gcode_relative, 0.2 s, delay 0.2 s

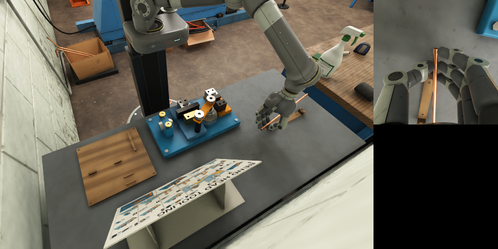R 698 277 55, 0 -10 -100, -99 -15 1, 3, tips 0 -14 175, 30 11 178, 0 12 178, -30 12 178. Base. Camera 967 -287 729, -51 29 -81, 47 88 2

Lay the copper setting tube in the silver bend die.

G91 G1 X-18.7 Y23.4 Z5.6 A1.2 B1.0 C13.9 S0.0
